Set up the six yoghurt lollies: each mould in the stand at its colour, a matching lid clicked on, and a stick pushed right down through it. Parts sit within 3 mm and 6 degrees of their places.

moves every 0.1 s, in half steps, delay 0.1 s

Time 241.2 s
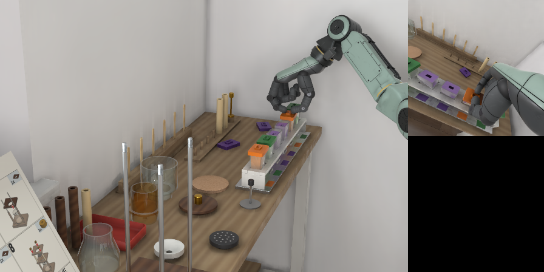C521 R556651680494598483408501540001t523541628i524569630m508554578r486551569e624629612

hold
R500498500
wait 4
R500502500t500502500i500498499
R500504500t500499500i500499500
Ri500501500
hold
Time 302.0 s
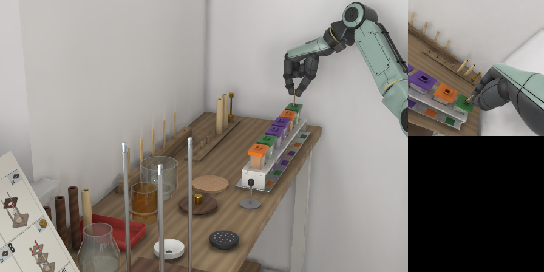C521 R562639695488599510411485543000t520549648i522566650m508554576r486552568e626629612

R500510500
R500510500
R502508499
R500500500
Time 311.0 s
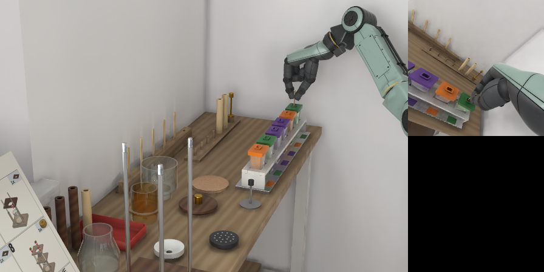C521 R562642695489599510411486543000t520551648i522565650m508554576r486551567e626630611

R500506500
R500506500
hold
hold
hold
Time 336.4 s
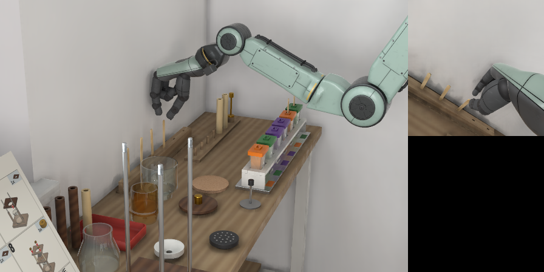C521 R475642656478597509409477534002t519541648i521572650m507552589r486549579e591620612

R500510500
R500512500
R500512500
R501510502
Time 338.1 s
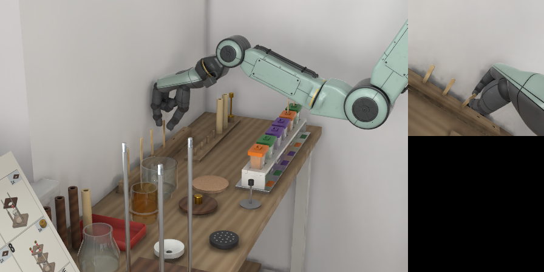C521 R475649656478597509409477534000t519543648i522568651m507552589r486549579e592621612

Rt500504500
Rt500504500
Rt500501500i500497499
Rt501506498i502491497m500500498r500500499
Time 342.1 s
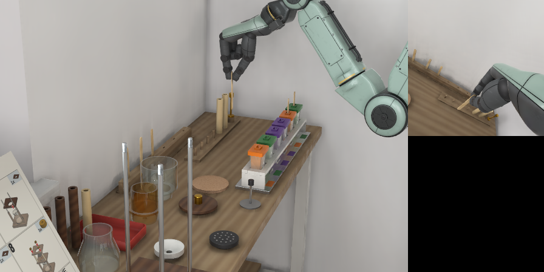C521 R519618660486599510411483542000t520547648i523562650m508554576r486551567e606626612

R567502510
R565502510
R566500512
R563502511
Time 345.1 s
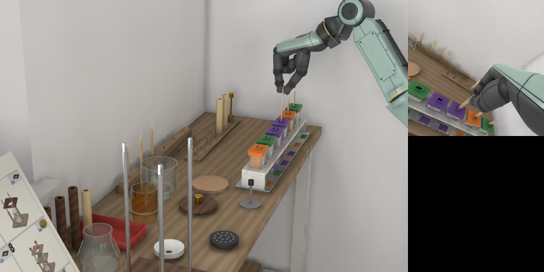C521 R550628664483598511411480542000t520547648i523562650m508554576r486551567e630631598

R500510500
R500510500
R500510500
R500510500
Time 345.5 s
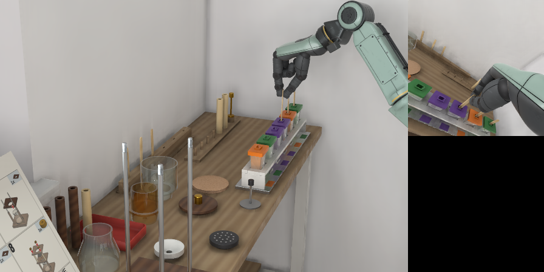C521 R550630664483598510412480542000t520547648i523562650m508554576r486551567e631631596

R500510500
R500510500
R500510500
R500510500t505515495
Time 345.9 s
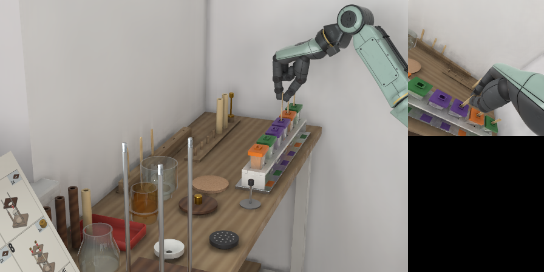C521 R550633664483598511411480542000t520547648i523562650m508554576r486551567e632632595

R500510500
R500510500
R500510500
R500510500
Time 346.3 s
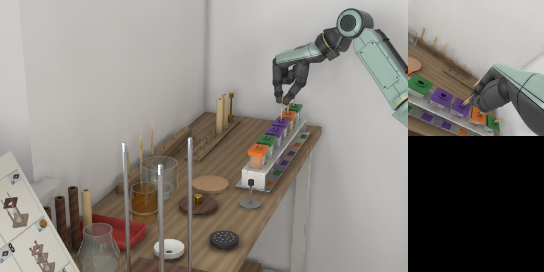C521 R550635664483598511411480542000t521547648i523562650m508554576r486551567e633632594

R500510500
R500510500
R500510500
R500510500
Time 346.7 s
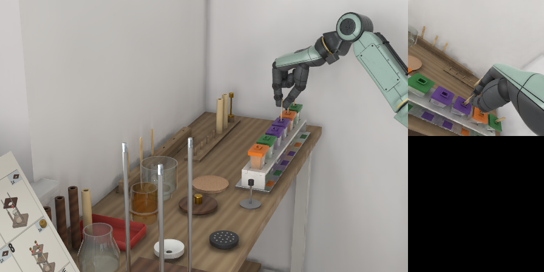C521 R550637665483598510411480542000t521547648i523562650m508554576r486551567e634632593

R499510498
R499510498
R500510500
R500510500
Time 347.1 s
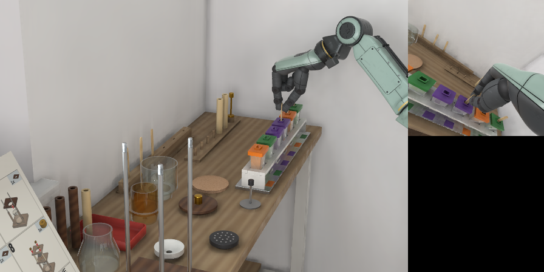C521 R550640664483598511411480542000t521547648i523562650m508554576r486551567e635632592

R500510500
R500510500
R500510500
R500500500
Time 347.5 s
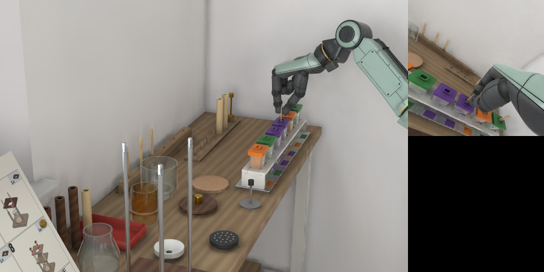C521 R550642664483598511412480542000t521547648i523562650m508554576r486551567e636631591

hold
hold
hold
hold
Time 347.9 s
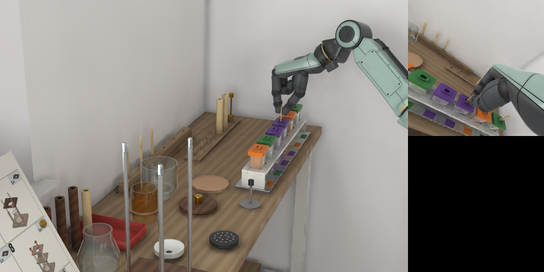C521 R550642665483598511412480542000t521547648i523562650m508554576r486551567e635632591

hold
hold
R500502500
R502504499
hold
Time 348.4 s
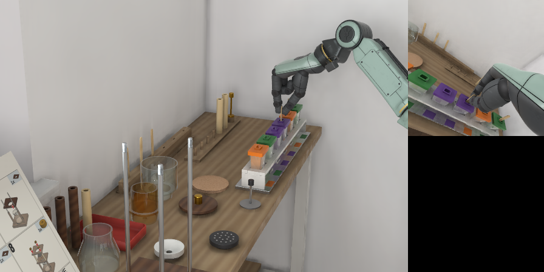C521 R550642664483598511412480542000t521547648i523562650m508554576r486551567e635632591

R500504500
hold
R500506500
hold
hold
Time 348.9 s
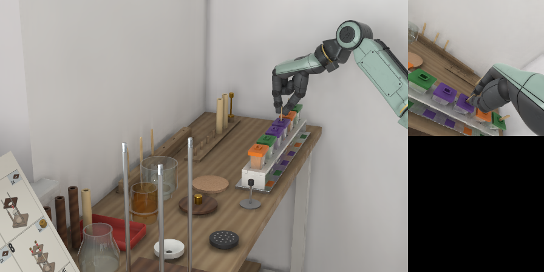C521 R550642664483598511412480542000t521547648i523562650m508554576r486551567e636632591

hold
R500500500
hold
hold
hold
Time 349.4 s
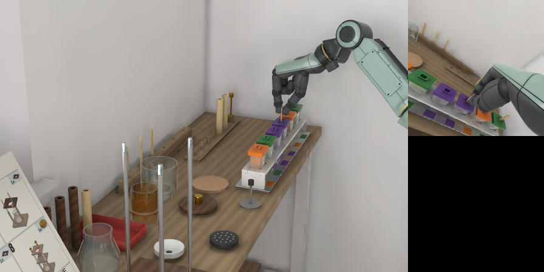C521 R550642664483598511412480542000t521547648i523562650m508554576r486551567e635632591

hold
Rt503509497i501491497
Rt500501500i500498500
Rt500499500i500501500
hold
Rt501499500
Rt501499500i500501500
Rt501496500i500504500
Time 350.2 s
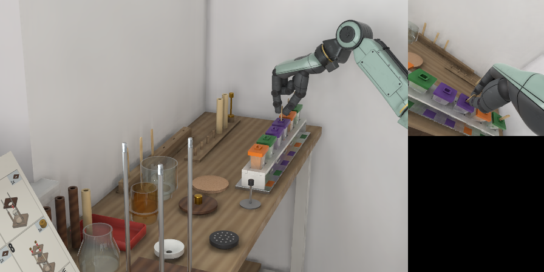C521 R550642664483598511412480542000t520545648i523564651m508554576r486551567e635632591

Rt500494500i499509499m500499506r500498505
Rt499495500i498507499m500498509r500499506
Rt499498500m500498509r500499506
Rt499501500i499501500m500501505r500499507
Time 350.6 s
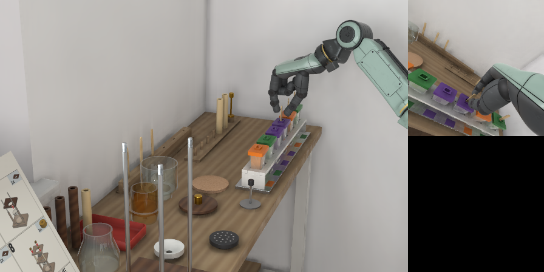C521 R550642664483598511412480542003t521540648i522571650m508553581r486550571e635632591

Rm500501504
Rm500500503r500499505
Rm500500502
Rm500500502
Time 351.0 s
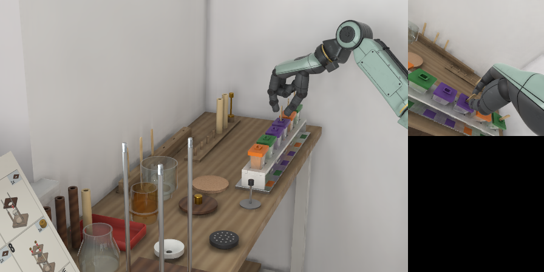C521 R550642664483598511412480542002t520541648i521572650m508552588r486549579e635632591

R500498500
R500490500
R499480498
R498470499
R493466498
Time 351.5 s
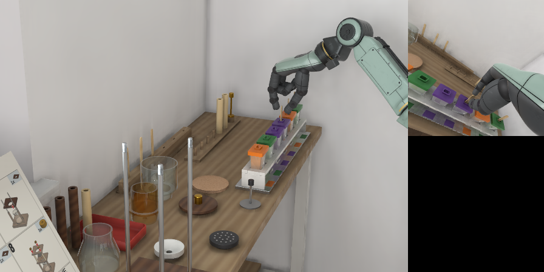C521 R550639664483598511412480542002t520541648i521572650m508553589r486549580e634632593

R486470496
R479478493
R473484493500498500500
R466492489
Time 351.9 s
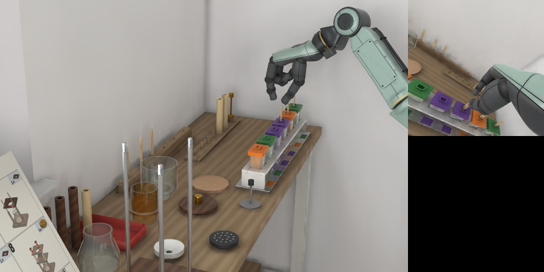C521 R547633663483598511412480542002t520541648i521572650m508553589r486549580e631632596

R456498484500498500500
R444502481501496502500
R436502479
R431502478499498502500
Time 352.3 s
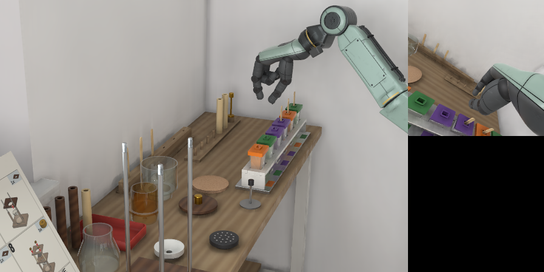C521 R536632659483598510411480540002t520541648i521572650m508553589r486549580e626631600

R429504477499496502500
R429504477
R431504476501498502500
R431504476501496502500
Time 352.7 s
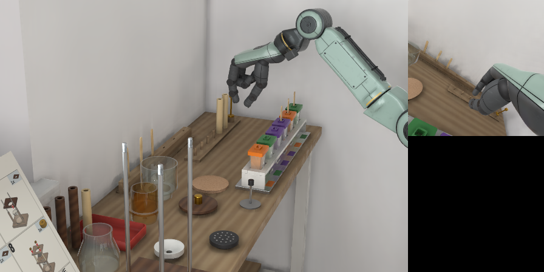C521 R520633654482598510410480538002t520541648i521572650m508553589r486549580e618630603

R429502477
R429504477499498502500
R431504476499496502500
R431504478
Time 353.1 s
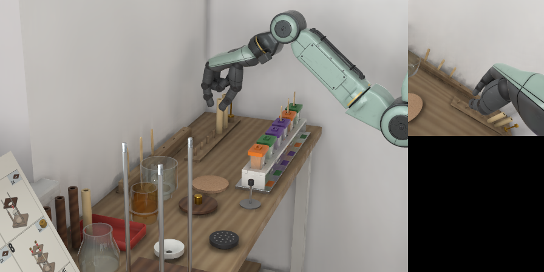C521 R504634648481598509409479536002t520541648i521572650m508553589r486549580e609628605

R429502479501498504500
R429502477499496504500
R433506478
R437510483501498502500
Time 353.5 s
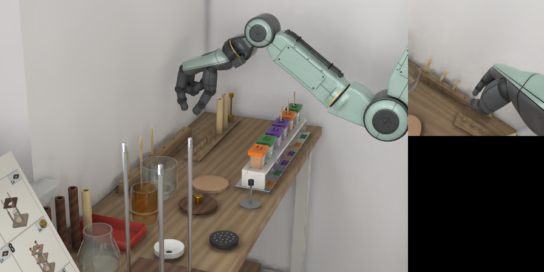C521 R490635644480598508409478534002t520541648i521572650m508553589r486549580e601625606

R440516486
R445520491
R454522492
R463522494
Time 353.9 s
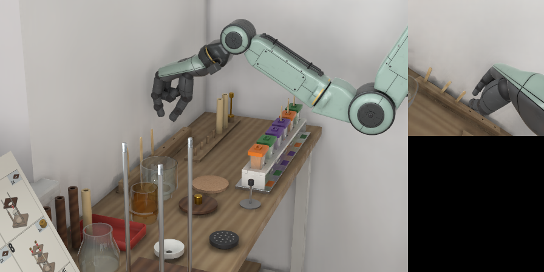C521 R476638640480598508408478533002t520541648i521572650m508553589r486549580e592622606

R474516497
R485510500
hold
hold
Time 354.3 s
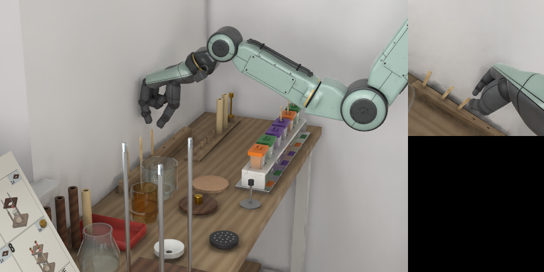C521 R469642639479598508408478533002t520541648i521572650m508553589r486549580e589620606

R501500502
hold
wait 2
R500502500
R498506499
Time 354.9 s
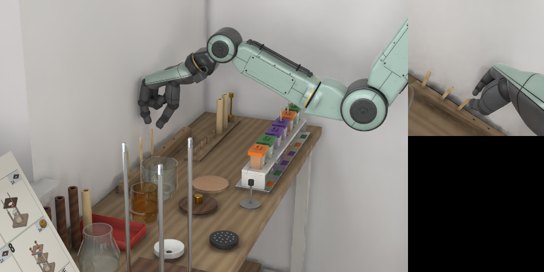C521 R469642639479597508408478533002t520541648i521572650m508553589r486549580e589620606

R498510499
R496510499
R498510499
R500510500
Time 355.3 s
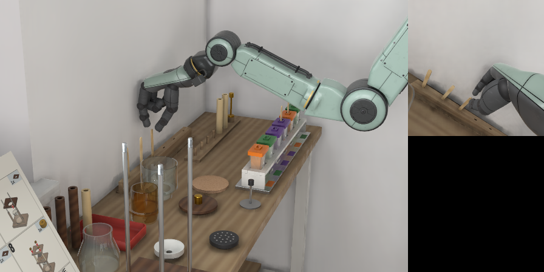C521 R468644639479597508408478533002t520541648i521572650m508553589r486549580e589620606

R502510499
R500510500
R500510500
R500510500
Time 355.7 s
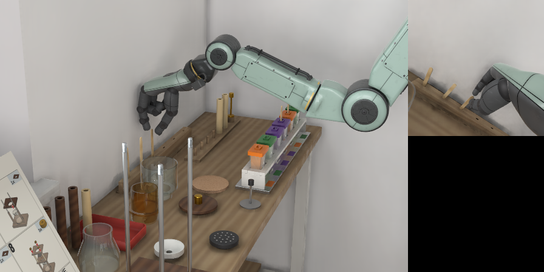C521 R469646639479597508408478533002t520541648i521572650m508553589r486549580e589620606

R500510500
R500510500
hold
hold
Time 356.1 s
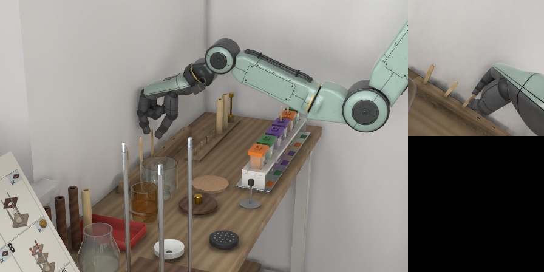C521 R468649639479597508408478533002t520541648i521572650m508553589r486549580e590621606

hold
R502500499t500502500i500499500
Rt500504500i500497500
R500500500
Rt499504500i500497500
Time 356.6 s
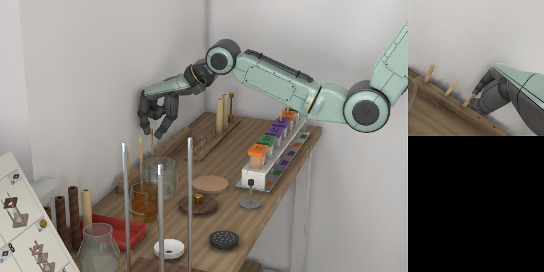C521 R469649639479597508408478533000t520544648i521570650m508553589r486549580e590621606

Rt499504500i500497500
Ri501497500
Rt500504500i500496500
hold
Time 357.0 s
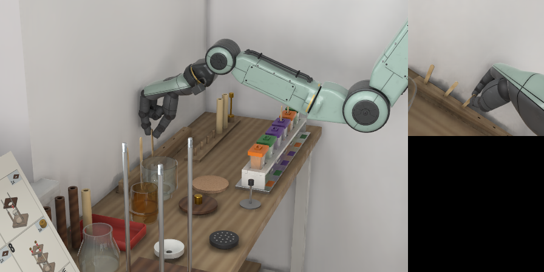C521 R469649639479597508408478533000t519547649i522567650m508553589r486549580e590621606

Rt501501500i500499500
Rt501506497i501494497m500500498r500500498
Rt501512495i502488495m500500496r500500496
Rt501514495i502487495
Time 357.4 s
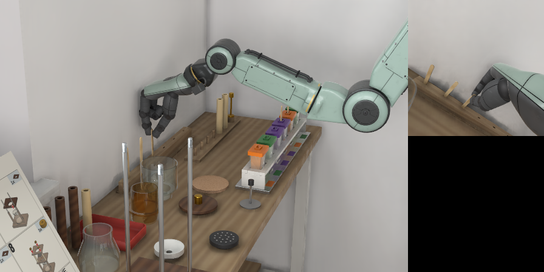C521 R469649639479597508408478533000t519549648i522565649m508553587r486549578e590621606

Rm500500496r500500496
Rm500500496r500500497
Rm500500496r500500497
Rm500500496r500501497
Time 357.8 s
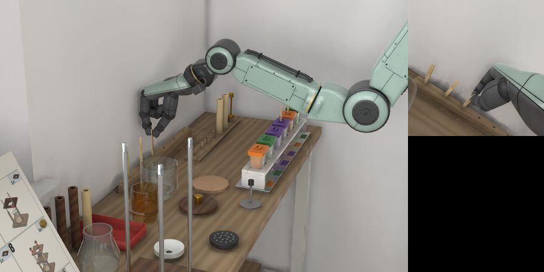C521 R469649639479597508408478533000t519550648i522565650m508553583r486549574e590621606

hold
R500498500m500500496r500501497
R500494500
R500490500m500500497r500501497
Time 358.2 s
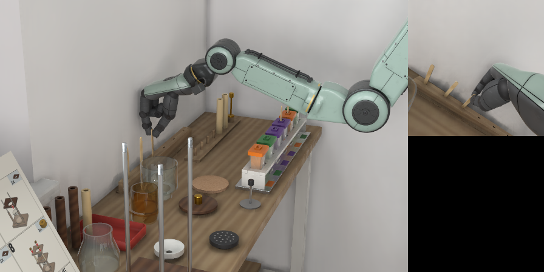C521 R469649639479597508408478533000t519550648i522565650m508553579r486550570e590621606

R500486500m500501498
R500482500
R500478500m500501499r500501499
R500476500
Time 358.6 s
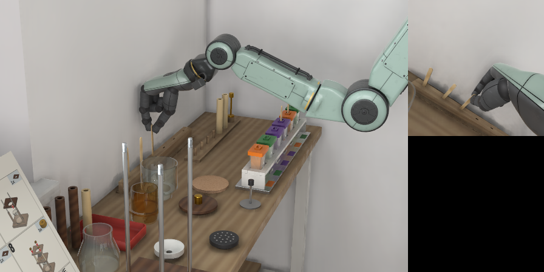C521 R469645639479597508408478533000t519550648i522565650m508554576r486551568e589620606

R500474500
R502472499
R506468498
R510460497
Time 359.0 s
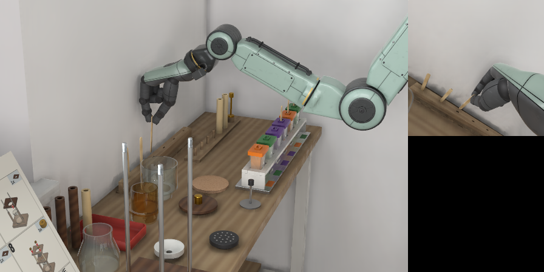C521 R469639639479597508408478533000t519550648i522565650m508554576r486552568e588620606

R516452497
R524448497
R530450497496506499500
R535454498493510496500
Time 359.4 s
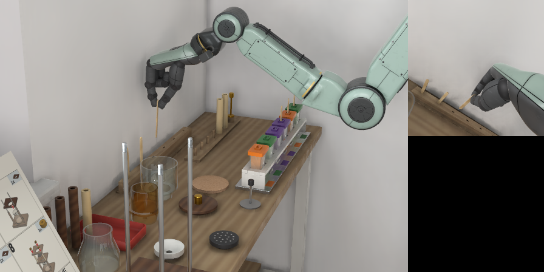C521 R473628638479597508409477534000t519550648i522565650m508554576r486552568e587619607

R541462499494510495500
R548468501494510495500
R556476505494510495500
R560482508
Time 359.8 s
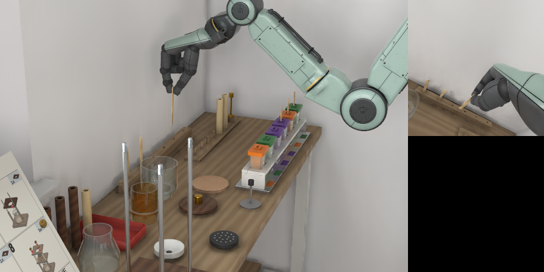C521 R485620638481598505412481543000t519550648i522565650m508554576r486552568e590621607

R565492510497502497500
R568498512
R568502512
R568502512
